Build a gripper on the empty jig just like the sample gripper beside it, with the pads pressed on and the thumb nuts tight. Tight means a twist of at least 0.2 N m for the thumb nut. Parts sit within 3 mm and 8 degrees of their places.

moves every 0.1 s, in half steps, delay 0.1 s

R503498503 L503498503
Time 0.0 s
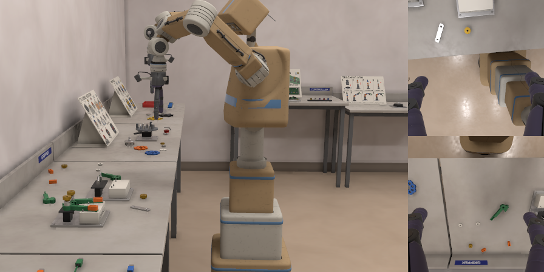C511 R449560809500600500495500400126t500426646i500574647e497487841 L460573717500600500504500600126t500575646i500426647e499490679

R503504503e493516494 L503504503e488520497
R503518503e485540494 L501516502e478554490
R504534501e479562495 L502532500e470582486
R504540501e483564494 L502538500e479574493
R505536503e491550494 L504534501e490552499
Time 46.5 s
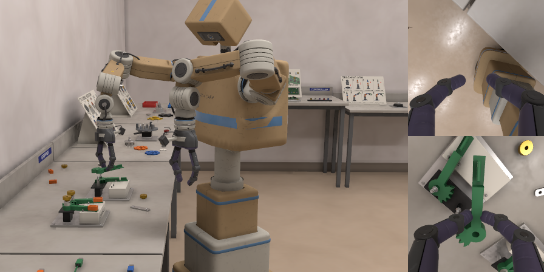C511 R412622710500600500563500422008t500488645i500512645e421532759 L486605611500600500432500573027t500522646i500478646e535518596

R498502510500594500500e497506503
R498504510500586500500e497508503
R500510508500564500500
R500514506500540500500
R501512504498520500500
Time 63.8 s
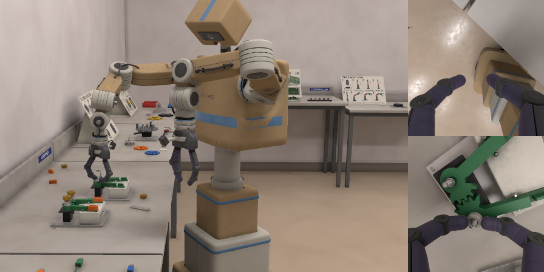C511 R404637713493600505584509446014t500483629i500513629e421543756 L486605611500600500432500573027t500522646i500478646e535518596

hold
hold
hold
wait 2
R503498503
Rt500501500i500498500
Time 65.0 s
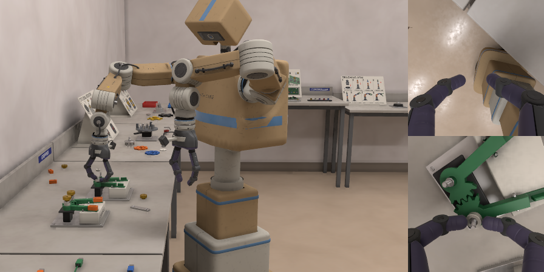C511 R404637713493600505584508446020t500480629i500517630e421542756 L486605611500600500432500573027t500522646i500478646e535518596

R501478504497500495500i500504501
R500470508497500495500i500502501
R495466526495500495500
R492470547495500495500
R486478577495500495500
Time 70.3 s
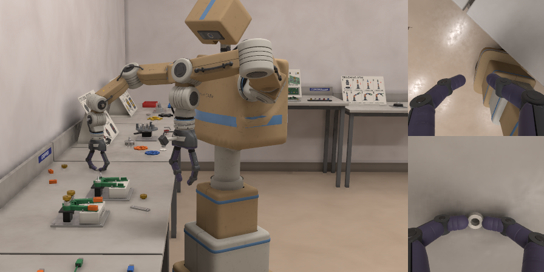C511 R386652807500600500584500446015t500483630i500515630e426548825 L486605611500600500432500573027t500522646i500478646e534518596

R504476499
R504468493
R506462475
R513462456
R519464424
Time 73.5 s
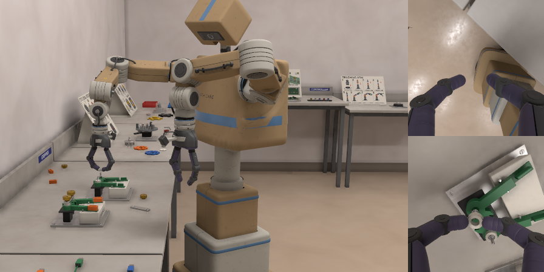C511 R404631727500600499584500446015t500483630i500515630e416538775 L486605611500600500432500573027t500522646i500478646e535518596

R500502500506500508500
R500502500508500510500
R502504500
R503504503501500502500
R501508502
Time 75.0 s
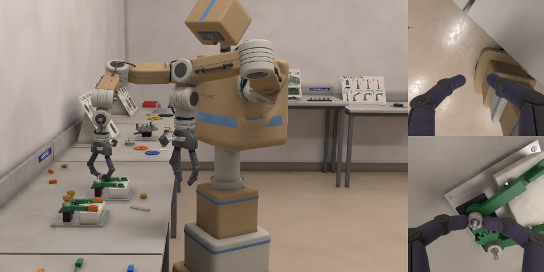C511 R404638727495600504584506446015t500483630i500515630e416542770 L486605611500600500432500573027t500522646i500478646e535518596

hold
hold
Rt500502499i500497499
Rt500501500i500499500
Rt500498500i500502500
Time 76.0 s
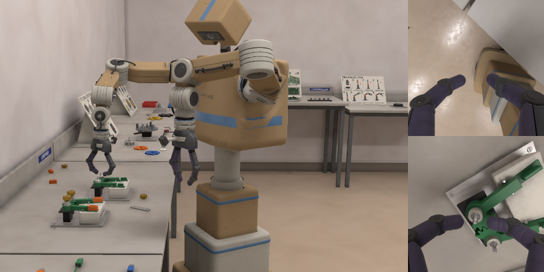C511 R404633726496600502584505446028t500477630i500521630e416540772 L486605611500600500432500573027t500522646i500478646e535518596

R501430502497500495500e504446509
R501450502497500495500e505460503
R501476504e504480501
R501490502e501496496
hold
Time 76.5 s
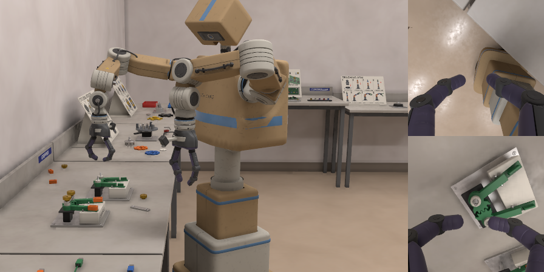C511 R404621727499600500584501446029t500477630i500522630e417529775 L486605611500600500432500573027t500522646i500478646e535518596

R501498502
B500500501
B498498508
B495494521
B492490537
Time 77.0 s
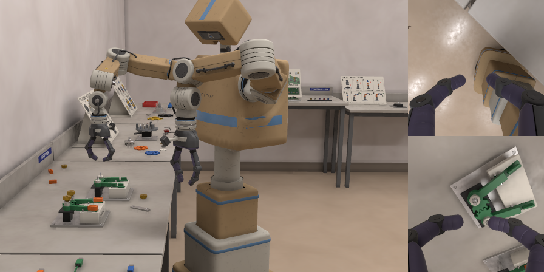C511 R404621725500600500585500448029t500477630i500522630e416530774 L488605611500600500431500572027t500522646i500478646e536518596

B489486551
B487483562
B485482569
B484480576
B484480574
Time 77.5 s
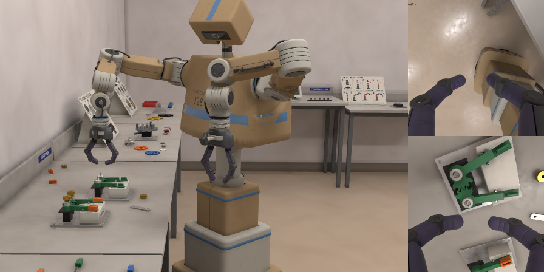C511 R410621709500600500595501469029t500477630i500522630e410530759 L518605617500600500416500554027t500522646i500478646e568518614

B485480572
B486482565
B488485555
B491489541
B494494525
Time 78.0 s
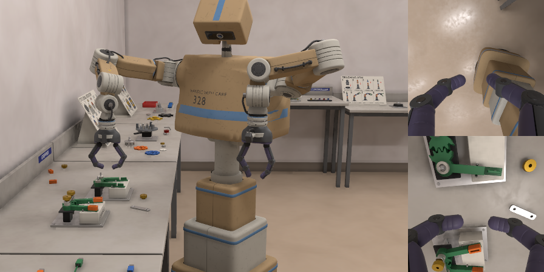C511 R417621696500600500599500488029t500477630i500522630e407530746 L541605628500600500407500536027t500522646i500478646e590518633

hold
hold
hold
hold
hold
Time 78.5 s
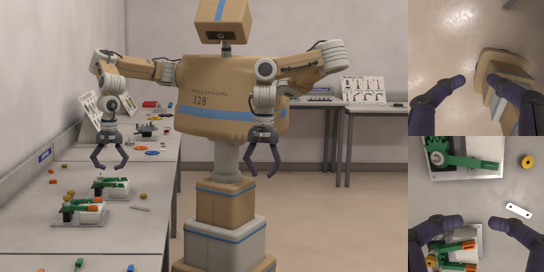C511 R418621694500600500600500491029t500477630i500522630e407530742 L544605630500600500406500534027t500522646i500478646e594518638

R511504499500488500500t500501500
R523512491500474500500
R542526482500452500500
R558538476500432500500
R570546470500416500500
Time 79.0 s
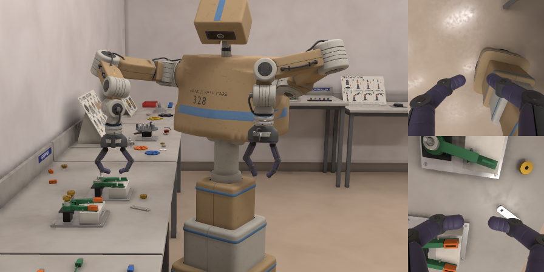C511 R426626691500600500597500523028t500478630i500522630e412532737 L544605630500600500406500534027t500522646i500478646e594518638

R577550466498408500500
R577552466498408500500
R572548469498414500500
R553542478498434500500
R539536485498454500500e543516470
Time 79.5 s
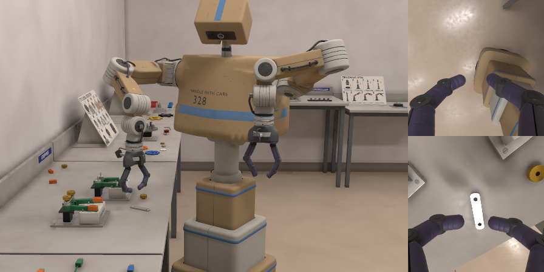C511 R443638682500600501559500581028t500478630i500522630e424538726 L545605630500600500406500534027t500522646i500478646e594518638

R518522494498478500500e523512483
R506512500
hold
hold
R501498504500500500500
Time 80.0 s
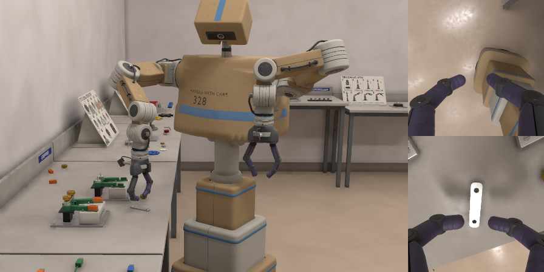C511 R447643681500600500547500588028t500478630i500522630e429541722 L544605630500600500406500534027t500522646i500478646e594518638

hold
hold
R499504504
R497510503
R497522503500502502500
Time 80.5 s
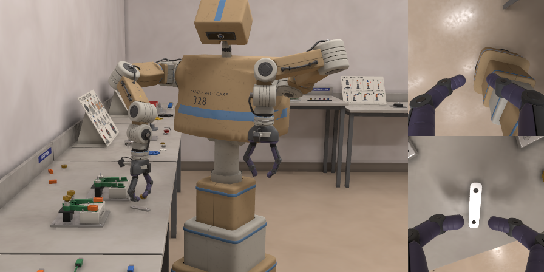C511 R447645681500600500546500589028t500478630i500522630e429542722 L545605630500600500406500534027t500522646i500478646e594518638

R498530501
R500532502500502500500
R498528501498502500500
R497520503
R499510504t500504500i500495500
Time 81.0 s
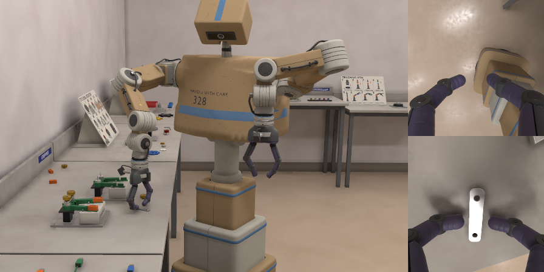C511 R446652681500600500548500588028t500478630i500522630e431547721 L545605630500600500406500534027t500522646i500478646e594518638

R501502504500500500500
Rt500504500
Rt500503500i500496500
Ri500496500
Rt500502500i500496500
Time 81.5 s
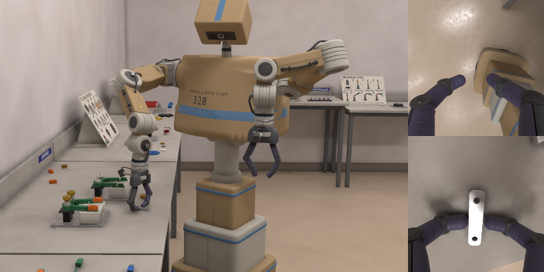C511 R446653681500600500548500588017t500483630i500517630e431548721 L545605630500600500406500534027t500522646i500478646e594518638

Rt500503500i500496500
Rt500499500i500499500
Rt500501499i500497498
R500500502i500496498
Rt500503499i500495498
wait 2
R499494504
R499492504
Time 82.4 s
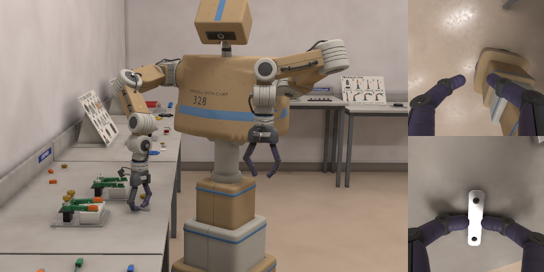C511 R446653681500600500548500588013t500484629i500514630e431548721 L544605630500600500406500534027t500522646i500478646e594518638

R499488504
R499486504
R499476504
R494466507500504500500t500504499
R480458520500514500500
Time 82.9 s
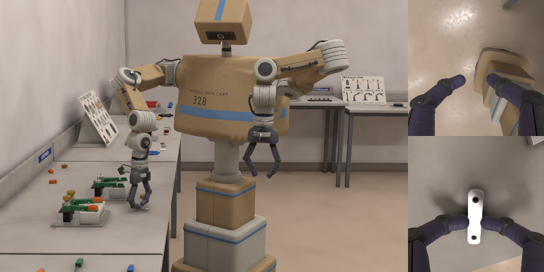C511 R446650681500600500548500588013t500484630i500513630e430546722 L544605630500600500406500534027t500522646i500478646e594518638

R466454537500526498500
R444452558500542498500
R426450570500554500500e422466565
R415452582500562500500e420464579
R414456587502564499500
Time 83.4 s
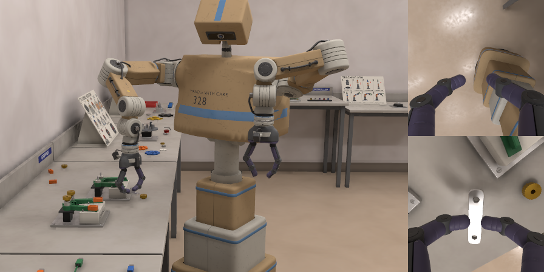C511 R435639691500600499570501571012t500485630i500513630e416537732 L544605630500600500406500534027t500522646i500478646e594518638

R414460587502564499500
R412464585502564500500
R415472582500562500500
R426482572500556498500
R444492556502542499500
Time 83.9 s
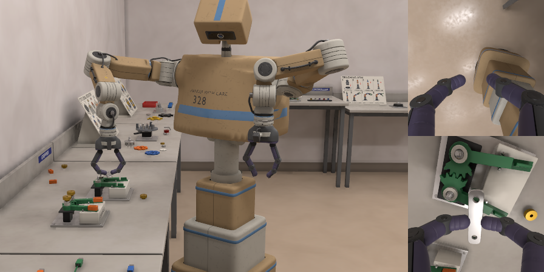C511 R413629712500600499598500522012t500485630i500513630e398532757 L544605630500600500406500534027t500522646i500478646e595518638

R466502535502526500500e491498529
R483508518
R497506505502504500500
R501502502
R502500500
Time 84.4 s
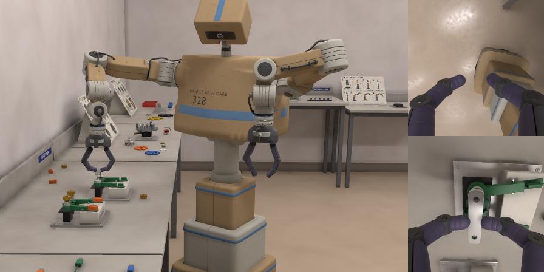C511 R404630720500600500600500500012t500485630i500513630e395532766 L544605630500600500406500534027t500522646i500478646e594518638

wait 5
R502496500
hold
hold
R502498500
hold
hold
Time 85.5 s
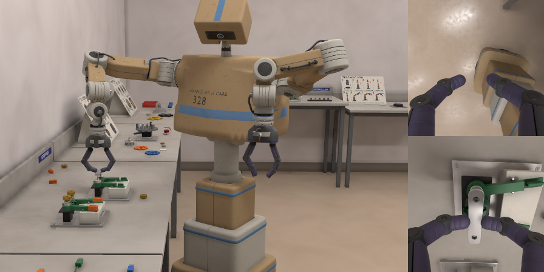C511 R404630720500600500600500499012t500485630i500513630e395532765 L544605630500600500406500534027t500522646i500478646e594518638

R504500501
R504504501
R502504500
R500504502
R501506502
R501506502
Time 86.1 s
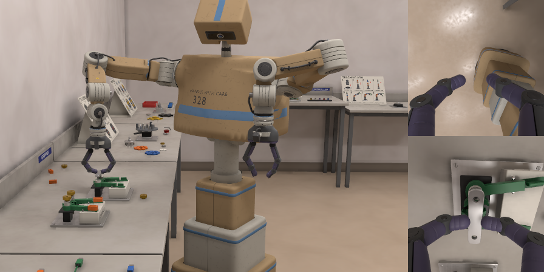C511 R404632720500600500600500499012t500485630i500513630e395533764 L544605630500600500406500534027t500522646i500478646e594518638

R502506500
R502506500
R502508500
R502508500
R502506500
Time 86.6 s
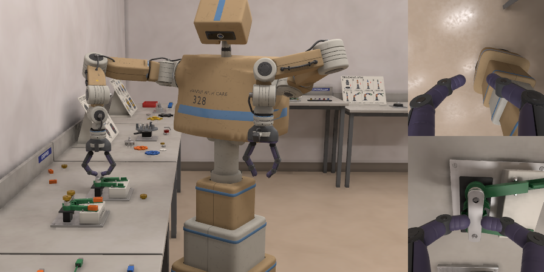C511 R404634720500600500600500499012t500485630i500513630e395535764 L544605630500600500406500534027t500522646i500478646e594518638

R501504502498502501500
hold
R501500502500500500500
R501498502
hold
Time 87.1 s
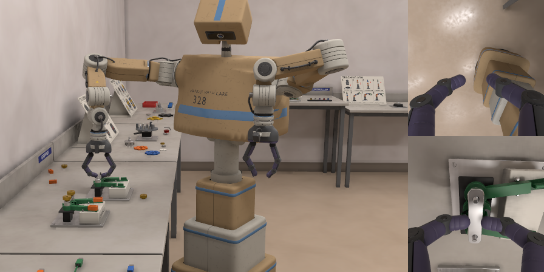C511 R404635719500600499600500499012t500485630i500514630e395535764 L544605630500600500406500534027t500522646i500478646e594518638

hold
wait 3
R502498500t500502499i500498500
Rt500501500i500499500
Rt500498500i500502500
R501494502t500496500i500504500
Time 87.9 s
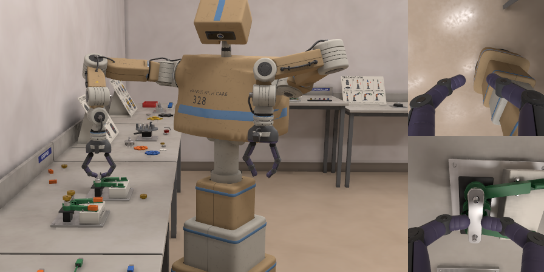C511 R404635719500600500600500499012t500485630i500513630e395535764 L544605630500600500406500534027t500522646i500478646e594518638

R501484502t500492500i500508500
R501470502t500494500
R501450502t500497500
R501436502
R501440502i500501500
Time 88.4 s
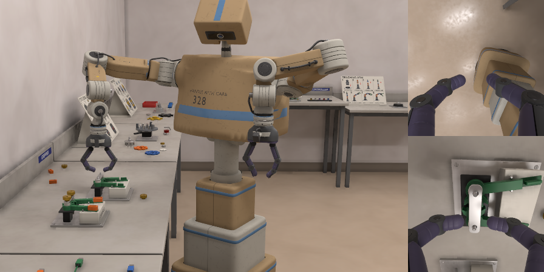C511 R404628719500600499600500499027t500477630i500521630e395532765 L544605630500600500406500534027t500522646i500478646e594518638

R502458500
R501478502
R501492502
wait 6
Rt500498502i500502502
Rt500488510i500513511
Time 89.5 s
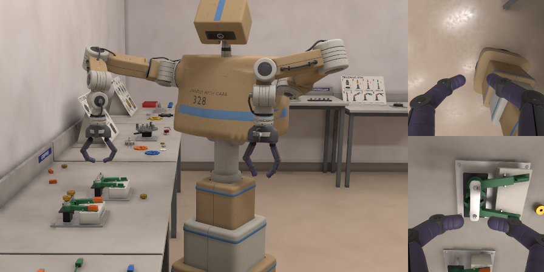C511 R405621720500600500600500499028t500477630i500522630e396528767 L544605630500600500406500534027t500522646i500478646e594518638

Rt500472516i500532517
Rt500458513i500540514
Rt500463505i500534505
Rt500477499i500523499
hold
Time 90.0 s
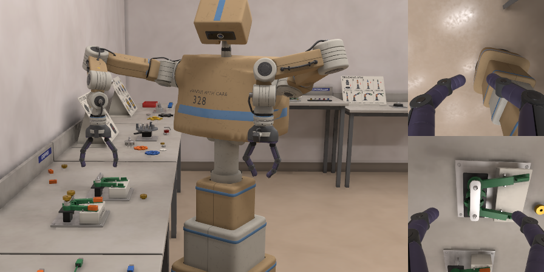C511 R405621720500600500600500499111t500435648i500562648e396528767 L544605630500600500406500534027t500522646i500478646e594518638

hold
Rt500499500
hold
R506500501500494500500t500512500i500488500
R516502500500484500500t500513500
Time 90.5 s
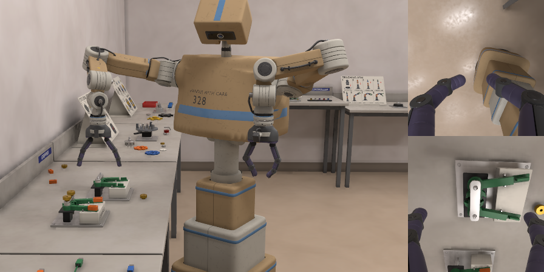C511 R405621720500600500600500499126t500425646i500574647e396528767 L544605630500600500406500534027t500522646i500478646e594518638

R536508495500466500500t500511500i500489500
R557516488500444502500t500507500i500490500
R577524482500426500500t500505500i500489500e518504445
R589528482500414500500t500505500i500489500e525504434
R594528481500408500500t500506500i500489500e530508429
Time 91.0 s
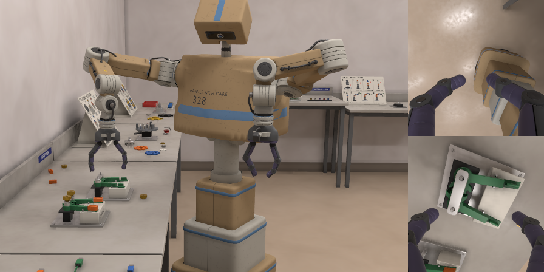C511 R415625717500600500593500536097t500442646i500555647e398528760 L544605630500600500406500534027t500522646i500478646e594518638

R594528481500406500500t500507500i500489500e535516426
R591530482500410500500t500508500i500489500e542516426
R585532483499416498500t500508500i500489500e547518429
R571532487500428498500t500508500i500488500e542518441
R550528490498450500500t500508500i500488500e531520458
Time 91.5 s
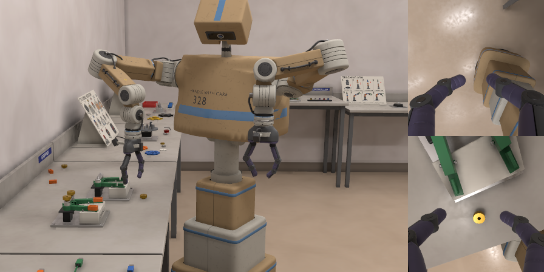C511 R439633712499600501538500592070t500453646i500539647e408531742 L544605630500600500406500534027t500522646i500478646e594518638

R532524496498470500500t500507500i500494500e516522477
R513514499498486500500t500511500i500494500
R501506502t500512500
Rt500503499i500494498
Rt500512497i500480494
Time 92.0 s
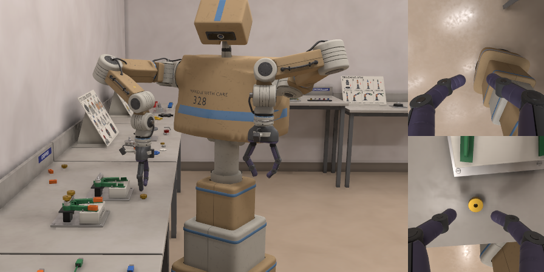C511 R446639710500600500513500599043t500468647i500527647e412535736 L544605630500600500406500534027t500522646i500478646e594518638

Rt500504499i500495499
Rt500512498i500489497
Rt500498502i500511503
Rt500497501
hold
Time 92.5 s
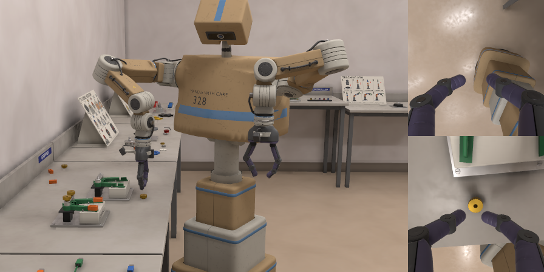C511 R446639710500600500513500599021t500478645i500516644e412535736 L544605630500600500406500534027t500522646i500478646e594518638

hold
hold
hold
R500504502
R500512502
R500522502
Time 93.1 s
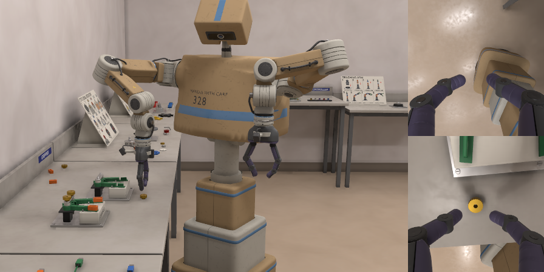C511 R446639710500600500513500599036t500473646i500526647e412536736 L544605630500600500406500534027t500522646i500478646e594518638

R500528502
R500530502
R501528504
R500520502500500500500
R500510502t500504500i500495500
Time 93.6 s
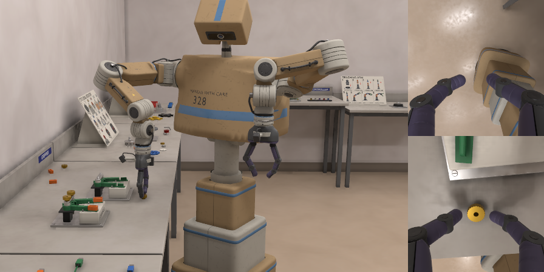C511 R446647710500600500513500599036t500473646i500526647e413542734 L544605630500600500406500534027t500522646i500478646e594518638

R500504502
Rt500504500i500495500
Rt500504500i500495500
Rt500504500i500495500
Rt500504501i500495500
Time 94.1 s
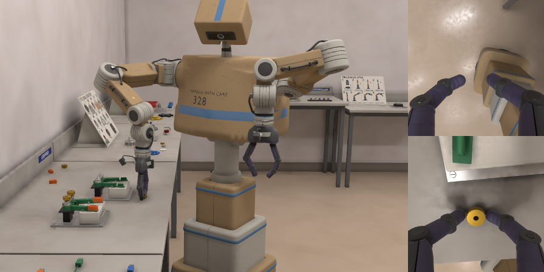C511 R446648710500600500513500599025t500479646i500520647e413543734 L544605630500600500406500534027t500522646i500478646e594518638

Rt500501500i500497499
Rt500504498i500491497
R501498502t500508496i500486494
Rt500509496i500485494
R501494502t500510497
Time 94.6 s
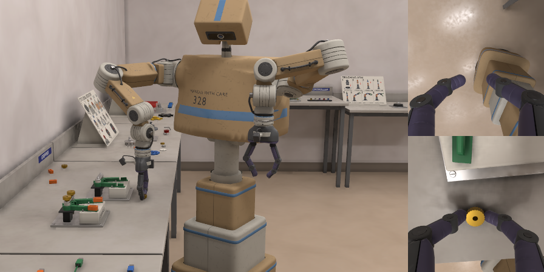C511 R446648710500600500513500599021t500480645i500518646e413543734 L544605630500600500406500534027t500522646i500478646e594518638

R499492504499500498500
R499488504
R500486502i500486495
R500476502
R495468503500496500500
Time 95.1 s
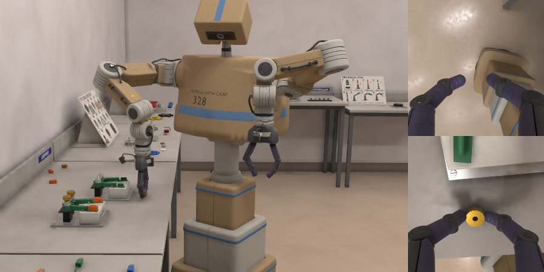C511 R446646710501600500513500599021t500480646i500517646e412542735 L544605630500600500406500534027t500522646i500478646e594518638

R483458504500484500500
R466450504500468500500
R447444507500448500500
R428442508500432500500e474442547
R415448509500420500500e472458553
